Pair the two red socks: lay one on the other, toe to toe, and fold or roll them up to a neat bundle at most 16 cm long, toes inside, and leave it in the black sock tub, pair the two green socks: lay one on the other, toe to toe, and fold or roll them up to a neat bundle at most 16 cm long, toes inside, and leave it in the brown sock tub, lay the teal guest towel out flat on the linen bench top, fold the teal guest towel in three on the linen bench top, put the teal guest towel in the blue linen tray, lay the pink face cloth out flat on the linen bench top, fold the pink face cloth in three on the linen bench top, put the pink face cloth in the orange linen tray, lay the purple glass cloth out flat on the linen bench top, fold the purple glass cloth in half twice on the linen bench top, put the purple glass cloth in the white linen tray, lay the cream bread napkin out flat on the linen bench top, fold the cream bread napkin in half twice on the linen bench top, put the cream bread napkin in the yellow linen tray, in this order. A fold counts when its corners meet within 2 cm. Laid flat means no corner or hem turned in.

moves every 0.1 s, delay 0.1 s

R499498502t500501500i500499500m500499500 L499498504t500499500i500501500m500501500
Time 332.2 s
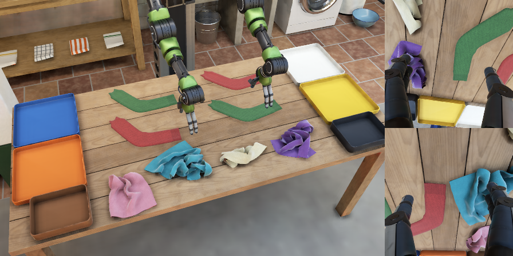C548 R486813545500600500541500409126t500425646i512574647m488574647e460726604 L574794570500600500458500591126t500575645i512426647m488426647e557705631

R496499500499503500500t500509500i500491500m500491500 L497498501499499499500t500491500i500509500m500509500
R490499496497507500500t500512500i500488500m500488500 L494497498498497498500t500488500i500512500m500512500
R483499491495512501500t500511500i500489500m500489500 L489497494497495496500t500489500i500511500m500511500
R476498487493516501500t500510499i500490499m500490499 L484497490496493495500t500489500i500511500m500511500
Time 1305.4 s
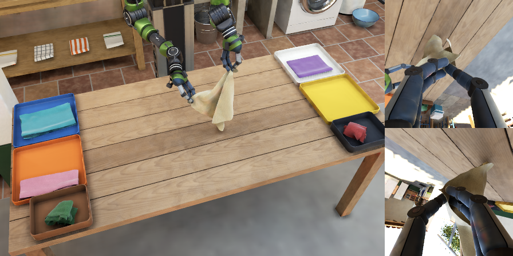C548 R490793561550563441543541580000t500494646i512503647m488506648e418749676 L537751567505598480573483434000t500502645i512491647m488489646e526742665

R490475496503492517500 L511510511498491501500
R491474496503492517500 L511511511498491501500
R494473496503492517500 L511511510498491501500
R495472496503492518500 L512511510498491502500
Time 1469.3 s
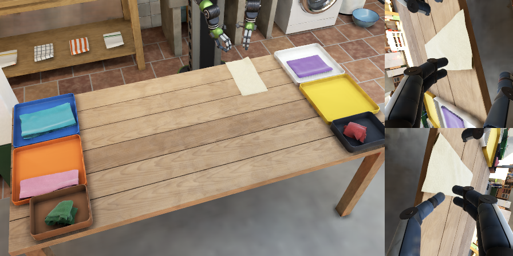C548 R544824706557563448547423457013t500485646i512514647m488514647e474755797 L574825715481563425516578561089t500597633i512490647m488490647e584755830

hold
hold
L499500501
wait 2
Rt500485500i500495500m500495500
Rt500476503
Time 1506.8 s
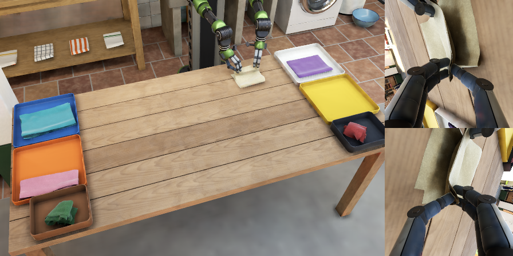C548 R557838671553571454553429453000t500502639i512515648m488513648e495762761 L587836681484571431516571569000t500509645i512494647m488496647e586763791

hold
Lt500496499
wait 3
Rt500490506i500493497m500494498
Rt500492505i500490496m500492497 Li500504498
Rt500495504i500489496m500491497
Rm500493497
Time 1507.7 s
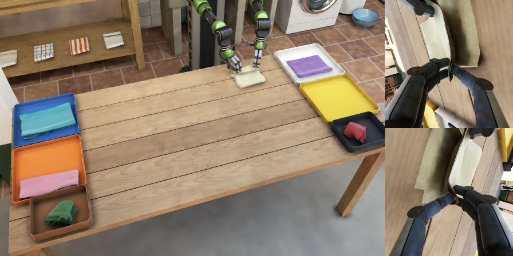C548 R557838671553571454553429453000t500498642i512513647m488512647e495762761 L587836681484571431516571569000t500509646i512494647m488496647e586763791

Rt500502499
Rt500503499m500494498
Ri500494498
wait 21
R499497500499500500500 L500498501499500500500
R499494499 L500495500
R499491498i500493497 L500492498
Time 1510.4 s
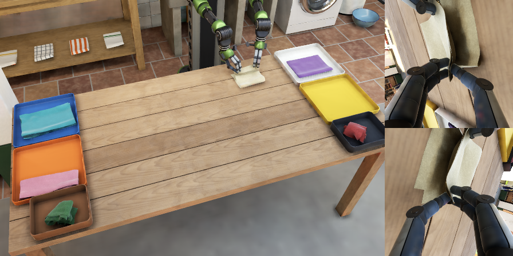C548 R557838671553571453553429453000t500496644i512511647m488510647e495762761 L587835681484571431516571569000t500509646i512494647m488496647e586763791

R500487497499500499500 L500489497499500500500
R500484496 L500486495498500500500
R500480495499500498500 L500483494
R500476493498500498500 L501479493497500501500
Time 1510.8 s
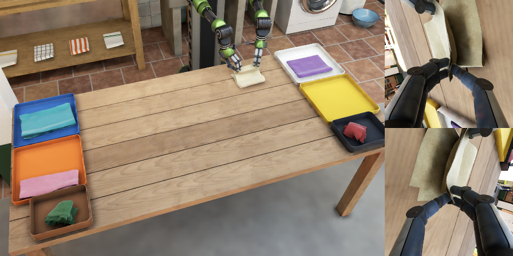C548 R557834670554570453552428454000t500496644i512511647m488510647e495762761 L587833680484570430516571568000t500509646i512494647m488496647e586763791

R500473492497500498500 L501476493497500501500
R500469492497500497500 L502472493496500501500
R501466492496500496500 L503468492495500501500
R501465492496500495500 L503465492494500501500
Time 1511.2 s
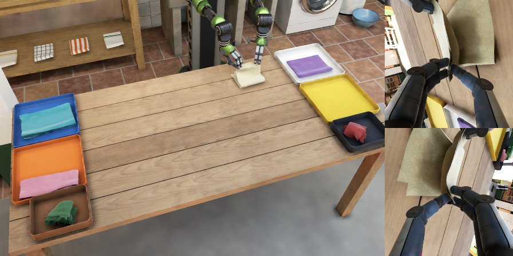C548 R557826667556567451551426456000t500496644i512510647m488510647e494762762 L588826677483568428515574566000t500509646i512494647m488496647e586763791

R502464492495500495500 L504463492493500502500
R502464491495500495500 L504463492493500502500
R503463491495500495500t500504498 L504462491493500502500
R503463491496500495500 L503463491493500501500
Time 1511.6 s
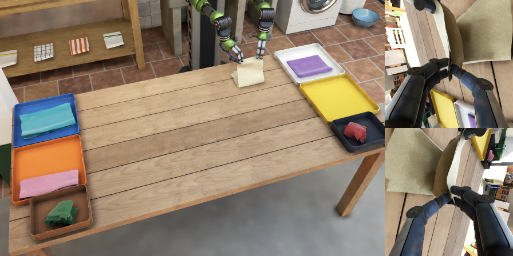C548 R558815664559562448547422459000t500496644i512510647m488510647e493763763 L589814674482562424514578561000t500509646i512494647m488496647e587763792

R502463492496500495500 L502462491494500501500
R502463492496500495500 L502463492494500501500
R502462492496500495500 L502463492494500501500
R502462492496500495500i500494498 L503463492494500502500
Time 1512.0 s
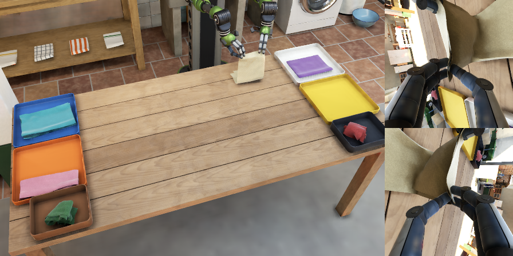C548 R559803661562556446542417463000t500496643i512510647m488510647e493763762 L590802671482557420513582555000t500509646i512494647m488496647e587763792

R502462492496500496500 L503462492494500502500
R503463491495500496500 L503462492494500502500
R503463491496500496500 L503463491494500501500
R503463490496500496500 L504463490494500501500
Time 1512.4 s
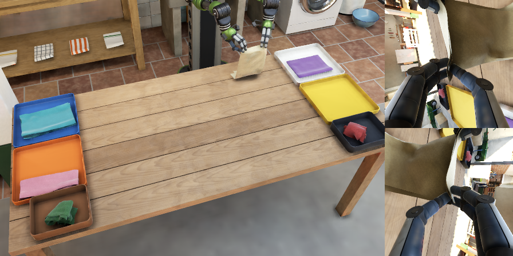C548 R560791658565551443538414466000t500496643i512510647m488509647e493762761 L591790668481551416511586550000t500509646i512494647m488496647e588763790

R503462489496500496500 L504464490495500501500i500504499
R503463488497500496500 L504463489495500501500
R503464487497500496500 L504464487496500501500
R504466485497500497500 L505466485496500501500
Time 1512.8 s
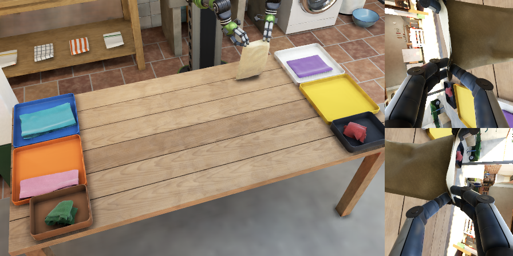C548 R561780655567546441534411470000t500496644i512510647m488509647e494761757 L592779664480546413510589545000t500509646i512494647m488496647e589761787

R506470483497500497500 L506468481496500501500
R507476477 L508476476496500501500
R508485472498500498500 L509484472
R508491471 L509491472
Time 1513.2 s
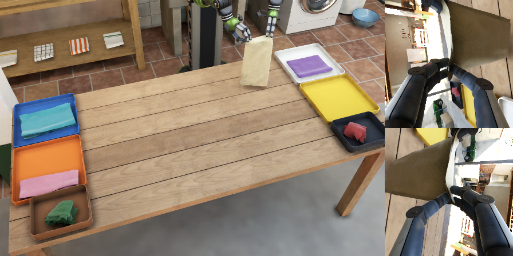C548 R563770649568542440531409472000t500496644i512510647m488509647e496758752 L594769658480542411509591541000t500509646i512494647m488496647e590758781

R508495474 L508495475
R506497479 L507497480
R505498484 L505498485
R503498489 L504498489
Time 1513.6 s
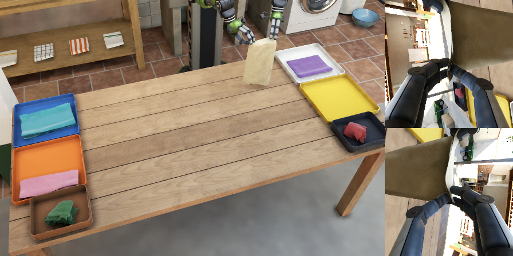C548 R566768640569540440530409473000t500496644i512510647m488509647e499754745 L597767649480541411509591540000t500509646i512494647m488496647e592754774

R502498492 L502498492m500504498
R501498495 L501499495
hold
hold
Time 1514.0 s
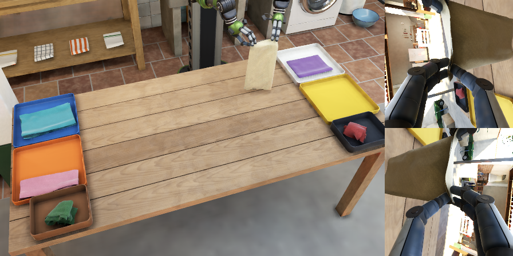C548 R567767636569540440530408473000t500496644i512510647m488509647e500752742 L598767646480541411509591540000t500509646i512494647m488496647e593752771

R500499501 L500499501
hold
hold
hold
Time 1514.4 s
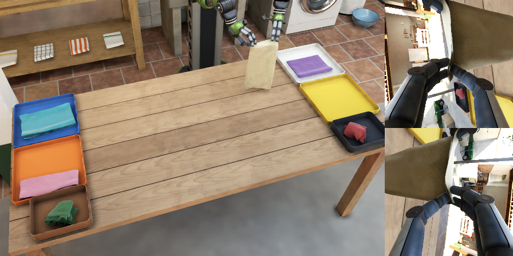C548 R567768636569540439530408473000t500496644i512510647m488509647e500751741 L598767645480541411509591540000t500509646i512494647m488496647e593752770

hold
hold
hold
hold
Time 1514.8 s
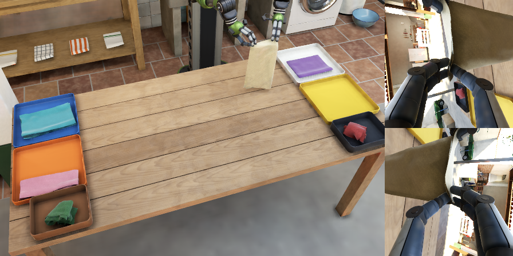C548 R567768636569540439530408473000t500496644i512510647m488509647e500751741 L598767645480541411509591540000t500509646i512494647m488496647e593752770

hold
hold
R500500499 L500500500
R501502497 L501502497
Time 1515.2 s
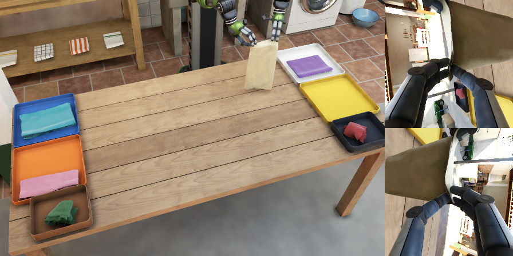C548 R567767636569540439530408473000t500496644i512510647m488509647e500751741 L598767645480541411509591540000t500509646i512494647m488496647e593752770

R501504494 L502504494
R502507492 L503506492
R502510492 L502510493
R502514495501500501500 L502515495501500500500
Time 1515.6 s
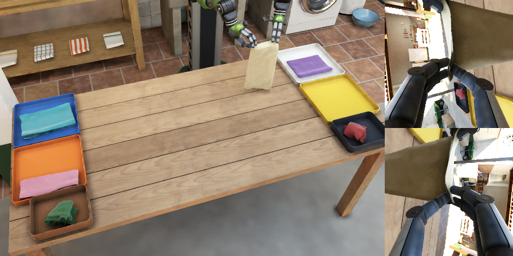C548 R568769634569540439530408473000t500496644i512510647m488509647e501750740 L599768644480540411509591539000t500509646i512494647m488496647e593751769

R499517504 L500517503502500499500
R496519513502500502500 L497519513
R494521521502500502500 L494521521503500499500
R492522525502500503500 L492522526503500499500
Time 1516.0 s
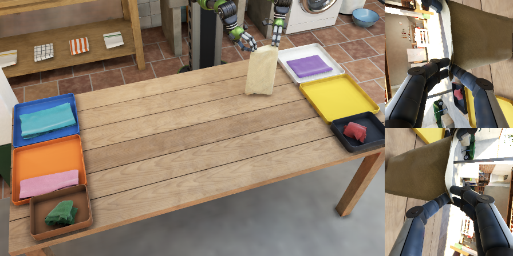C548 R568774634568542440531409472000t500496644i512510647m488509647e500751740 L599773643480542412510591541000t500509646i512494647m488496647e593751769

R491523527502500503500 L491522528504500499500
R491524528502500503500 L490523529504500499500
R491524529503500503500 L491523529504500499500
R492524529 L491524529503500499500
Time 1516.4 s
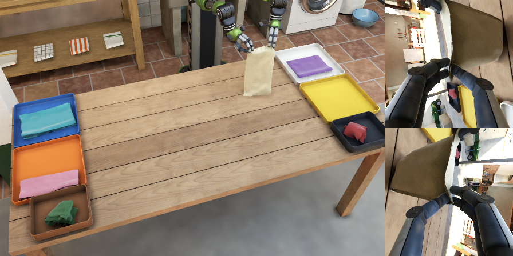C548 R566782642567545441534411470000t500496644i512510647m488509647e498755747 L596781652480546413510589545000t500509646i512494647m488496647e591756776

R492524529502500502500 L492525529503500499500
R492524529502500502500 L491525529
R492525529502500502500 L492525529502500500500
R492525529502500502500 L492525528502500500500
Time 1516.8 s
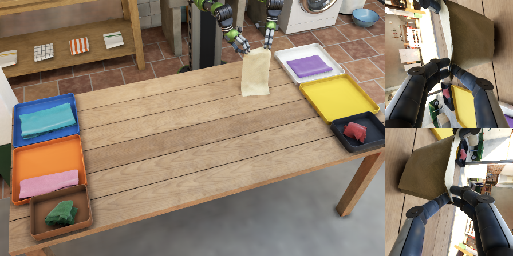C548 R563790651566548442536413468000t500496644i512510647m488509647e495759755 L593789660481549415511587548000t500509646i512494647m488496647e589760784

R491525528502500502500 L491525528503500500500
R491525527501500502500 L491525527503500499500
R491526527501500502500 L491526528
R491526528501500502500 L492525528502500499500
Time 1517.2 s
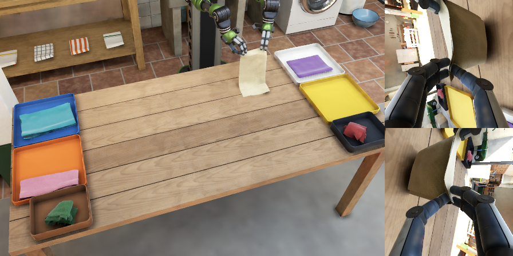C548 R560798659565551443538414466000t500496644i512510647m488509647e492763762 L590797669481551416511586550000t500509646i512494647m488496647e588763793

R491525528502500502500 L492525528502501499500
R491525528 L491526528503501500500
R491526528502500502500 L491526527
R491526528 L491526527502500500500
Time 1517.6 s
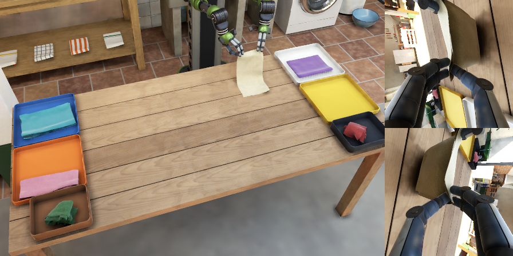C548 R557807668563553444540415465000t500496644i512510647m488509647e489765770 L588806678481554418512584552000t500509646i512494647m488496647e586766801

R491526527501500502500 L491526527502500499500
R491526528 L491525527502500499500
R491526528502500501500 L491525527502500499500
R492525527502500501500 L492526528
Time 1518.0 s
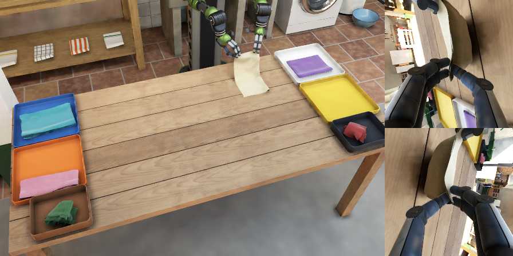C548 R554815677562555445542417463000t500496644i512510647m488509647e485767777 L585814686481555419513583554000t500509646i512494647m488496647e585767808

R492526527502500502500 L492526527502500499500
R492526527 L492526527503500499500
R492526527502500502500 L492526527503500499500
R492526527502500502500 L492526527503500500500
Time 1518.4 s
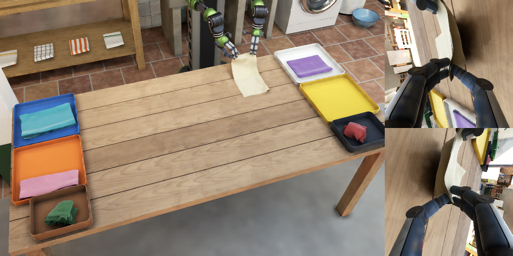C548 R552824685561557446543418462000t500496644i512510647m488509647e482768783 L582823695482558420513582556000t500509646i512494647m488496647e584768815

R492526526502500502500 L492527527503500500500
R492526526502500502500 L492526527503500500500
R492524526501500502500 L492524526
R492522525 L492521525
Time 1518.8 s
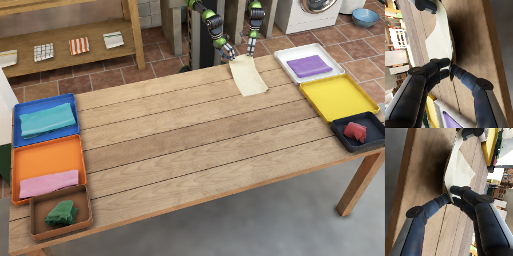C548 R549832693560560447545420460000t500496644i512510647m488509647e479768788 L579832703482560422514580559000t500509646i512494647m488496647e584768821

R493518523 L493518523501500499500
R494516521 L494515520
R496514516 L495514517
R496513513 L497513512
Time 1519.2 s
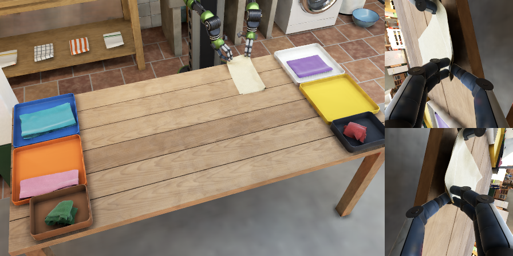C548 R547839700559561447546421460000t500496644i512510647m488509647e477768793 L577838710482562423514579560000t500509646i512494647m488496647e584768826

R497511509 L498511509
R498509506 L499509506
L499505504
hold
